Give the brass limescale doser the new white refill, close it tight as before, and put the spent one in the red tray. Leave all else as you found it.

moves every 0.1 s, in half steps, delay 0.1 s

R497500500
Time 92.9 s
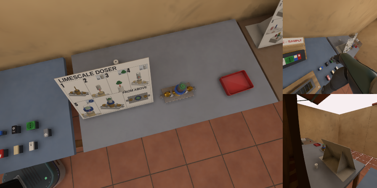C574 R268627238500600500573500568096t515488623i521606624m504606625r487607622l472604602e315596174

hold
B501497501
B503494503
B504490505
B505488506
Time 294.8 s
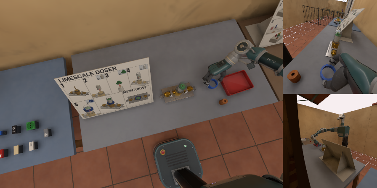C574 R599693320506589455401500486049t515515624i523579626m506579625r490542556l478541551e657620283

R469426489502482500500
R461430488500482500500
R447444488500482500500e463472518
R435454488500482500500
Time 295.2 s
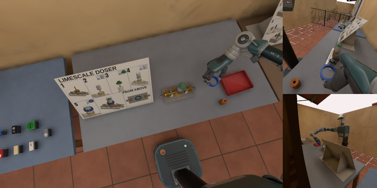C574 R591678318512590458404499472049t514515624i523579626m506579625r490542556l478541551e653612286

R428460485500480500500
R426460484500480500500
R430460481500480500500
R432460479500482500500
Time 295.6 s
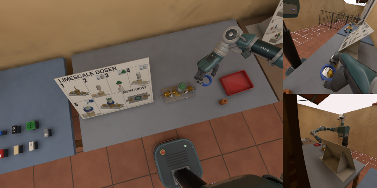C574 R578670316517590460408500460049t514515624i523579626m506579625r490542556l478541551e644609289

R436470482500484500500
R438482484500484500500
R442494485500484500500
R444502483500486500500
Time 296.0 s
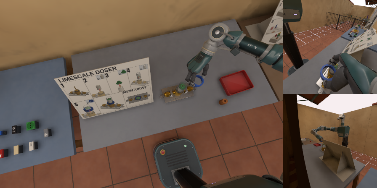C574 R565665313522590462414500449049t514515624i523579626m506579625r490542556l478541551e633607292

R446506483500486500500
R448504484500486500500
R455502487502490500500
R467502491502492500500
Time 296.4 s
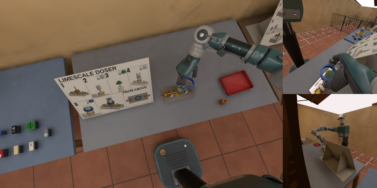C574 R554666310526590464420499440049t514515624i523579626m506579625r490542556l478541551e621608294

R483500495
hold
hold
hold
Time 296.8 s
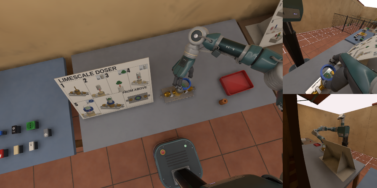C574 R551666310527590466421500438049t514515624i523579626m506579625r490542556l478541551e617609295

hold
R498504500502500500500
R496508499504500503500
R496512499
R498514498
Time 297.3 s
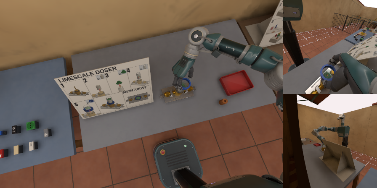C574 R551667310526591467421500438049t514515624i523579626m506579625r490542556l478541551e617609295

R498516498
R499516496
R499516496
R498514498
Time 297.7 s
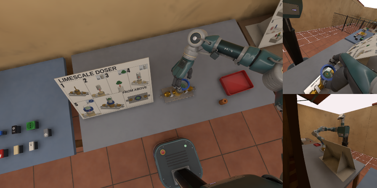C574 R550671310526591467421500438049t514515624i523579626m506579625r490542556l478541551e617611295

R498512498
R498510498
R499508496
R498508498
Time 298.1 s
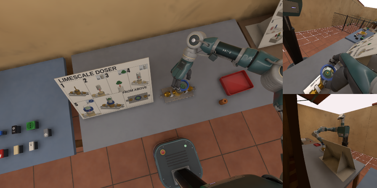C574 R550674311526591467421500438049t514515624i523579626m506579625r490542556l478541551e616613295

R498508498
R498508498
R499510496
R499512496
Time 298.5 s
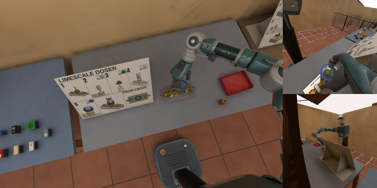C574 R550675311526591467421500438049t514515624i523579626m506579625r490542556l478541551e616613295

R499514496
R498518498
R498520498
R498520498
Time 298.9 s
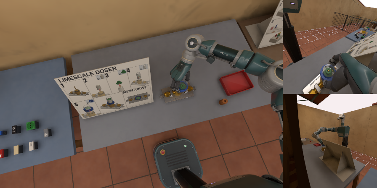C574 R550679311526591467421500438049t514515624i523579626m506579625r490542556l478541551e616615295

R498518498
R498518498
R498516498
R496516497
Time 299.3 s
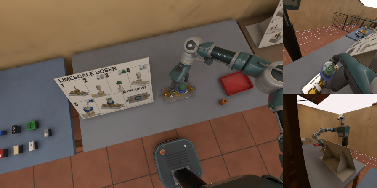C574 R550683311526591467421500438049t514515624i523579626m506579625r490542556l478541551e615618295

R498512498
R498510498
hold
R498502498
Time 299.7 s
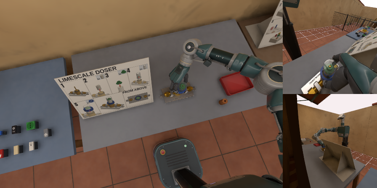C574 R550686311526591467421500438049t514515624i524579626m506579625r490542556l478541551e614620295

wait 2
R501500496
R501502496
R501502496
R501504496
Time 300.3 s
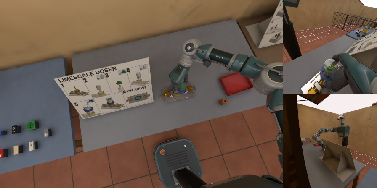C574 R550686310526591467421500438049t514515624i524579626m506579625r490542556l478541551e614620295

R499504496
R499506496
R498504498
R498504498
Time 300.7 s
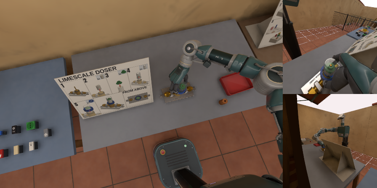C574 R551688310526591467421500438049t514514624i524579626m506579625r490542556l478541551e614620295

hold
hold
Re488490502
Re484476501
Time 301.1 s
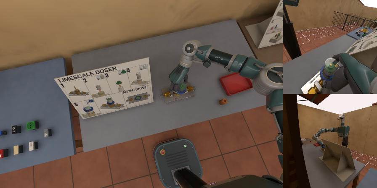C574 R551688310526591467421499438049t515515624i524579626m506579625r490542556l478541551e614619295

Re482472501
hold
Re474472498
Re468464495
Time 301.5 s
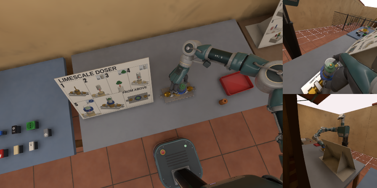C574 R550688310526591467421500438049t515514624i524579626m506579625r490542556l478541551e612615295

R498502498500504500500
R498502498502512498500
R500502498500520500500
R500502498500530500500
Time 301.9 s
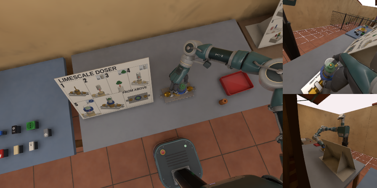C574 R550688310524591466418500442049t515514624i524579626m506579625r490542556l478541551e609610294

R500502498500536500500
R502502498500538500500
R500502498500538500500
R500504498500538500500
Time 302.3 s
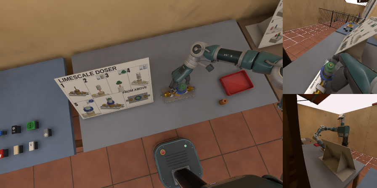C574 R551688310515590460407500464049t514514624i524579626m506579625r490542556l478541551e618607294

R500504498502538500500
R500504498502540500500t503533492r500501500
R500504498500540500500
R503504496500538500500
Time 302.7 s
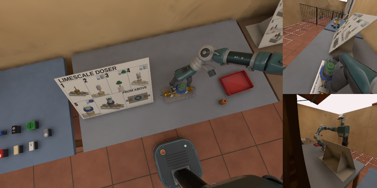C574 R551688311503591458400500491049t515514624i524578626m506579625r490543556l478541551e627604293

R503504496500538500500
R501502496500538500500
R501502496500540500500
R501502496500540498500
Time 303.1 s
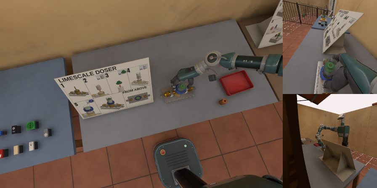C574 R551688311492591458402500517049t515514624i524578626m506579625r490543556l478541551e634600291

R501504496500538498500
R501502496500538500500
R501502494500538500500
R501504494500538500500
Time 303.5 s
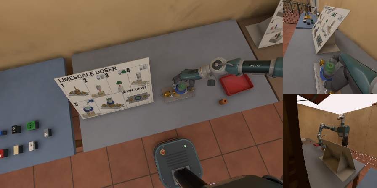C574 R551688310481590462410500544049t515514624i524578626m506579625r490543556l478541551e639596289

R501504496500538500500
R499504496500538500500
R497502495500534500500
R496500497500526500500
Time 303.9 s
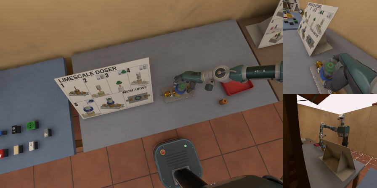C574 R551688310471590469427500568049t514514624i524578626m506578625r490543556l478541551e639590287

R498502498500518498500e500496498
R499504496500516498500
R499504496500516498500e514512500
R499504496500518498500
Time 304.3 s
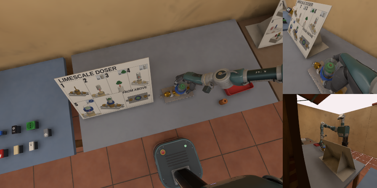C574 R551688310467590473436500576049t514514624i524578626m506578625r490543556l478541551e640589287

R501504496500526500500
R499504494500534500500
R499504494500538500500
R499504494500540500500e530554501
